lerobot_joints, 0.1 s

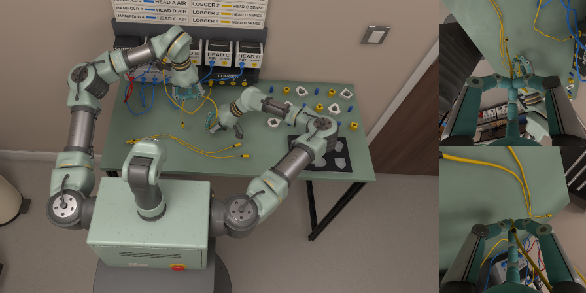R joints 94 48 -106 102 134 -57 -40, 495 -128 929, -1 60 -80, -9 80 60, 7, tips 0 -11 147, 10 6 146, -11 6 147. L joints 103 7 -75 81 -121 124 41, 485 -58 1125, 0 -15 -99, 99 10 -1, 0, tips 0 8 133, 7 -5 134, -7 -4 134. Torso joints 352. Base. Camera -284 -134 2035, 53 -3 -85, 2 -100 5
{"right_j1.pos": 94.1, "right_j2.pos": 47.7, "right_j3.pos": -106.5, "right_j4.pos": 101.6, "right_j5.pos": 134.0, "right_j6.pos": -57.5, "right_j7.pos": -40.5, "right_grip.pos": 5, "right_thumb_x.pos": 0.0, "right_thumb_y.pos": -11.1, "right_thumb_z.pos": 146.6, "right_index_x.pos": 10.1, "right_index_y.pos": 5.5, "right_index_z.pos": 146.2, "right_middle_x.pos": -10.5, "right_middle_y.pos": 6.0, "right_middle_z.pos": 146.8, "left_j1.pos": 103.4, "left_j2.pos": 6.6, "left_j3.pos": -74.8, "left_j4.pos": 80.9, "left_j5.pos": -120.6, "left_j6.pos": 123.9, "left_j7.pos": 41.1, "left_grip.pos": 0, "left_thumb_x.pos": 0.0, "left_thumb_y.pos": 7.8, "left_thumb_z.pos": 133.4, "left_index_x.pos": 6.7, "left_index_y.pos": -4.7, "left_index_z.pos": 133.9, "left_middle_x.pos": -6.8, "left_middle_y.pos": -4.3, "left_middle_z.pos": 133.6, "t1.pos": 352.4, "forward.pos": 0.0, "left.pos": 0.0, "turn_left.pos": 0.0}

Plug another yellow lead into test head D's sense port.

{"right_j1.pos": 100.5, "right_j2.pos": 50.7, "right_j3.pos": -107.9, "right_j4.pos": 108.2, "right_j5.pos": 123.2, "right_j6.pos": -55.6, "right_j7.pos": -35.6, "right_grip.pos": 0, "right_thumb_x.pos": 0.0, "right_thumb_y.pos": -2.7, "right_thumb_z.pos": 142.8, "right_index_x.pos": 1.1, "right_index_y.pos": 0.8, "right_index_z.pos": 141.1, "right_middle_x.pos": -0.3, "right_middle_y.pos": -0.7, "right_middle_z.pos": 140.8, "left_j1.pos": 97.7, "left_j2.pos": 12.8, "left_j3.pos": -68.4, "left_j4.pos": 87.0, "left_j5.pos": -120.4, "left_j6.pos": 120.3, "left_j7.pos": 48.7, "left_grip.pos": 0, "left_thumb_x.pos": 0.0, "left_thumb_y.pos": 2.6, "left_thumb_z.pos": 130.0, "left_index_x.pos": 0.2, "left_index_y.pos": -0.1, "left_index_z.pos": 128.7, "left_middle_x.pos": -0.6, "left_middle_y.pos": -0.3, "left_middle_z.pos": 128.7, "t1.pos": 352.8, "forward.pos": 0.0, "left.pos": -0.1, "turn_left.pos": 0.0}
